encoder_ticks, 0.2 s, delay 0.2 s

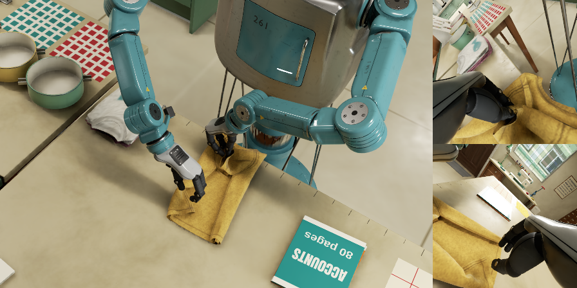R joints 90 15 -116 68 -37 30 112, 520 19 867, 1 14 -99, 8 99 14, 26, tips 15 26 124, 21 67 125, 4 68 125. L joints 85 19 -116 110 61 -44 17, 327 6 818, -2 24 -97, -8 97 24, 0, tips 15 -40 125, 22 -49 125, 5 -48 125. Torso joints 324. Base. Camera 1328 477 2166, -57 -29 -77, -54 84 9
3069,2217,725,2821,1625,2393,3325,26,15,26,124,21,67,125,4,68,125,3017,2264,724,3297,2742,1550,2237,0,15,-40,125,22,-49,125,5,-48,125,324,0,0,2048

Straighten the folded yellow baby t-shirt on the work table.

3069,2217,725,2820,1625,2393,3325,26,15,26,125,21,68,125,4,69,125,3030,2165,726,3221,2827,1453,2252,0,20,-75,108,18,-27,114,5,-38,119,324,0,0,2048
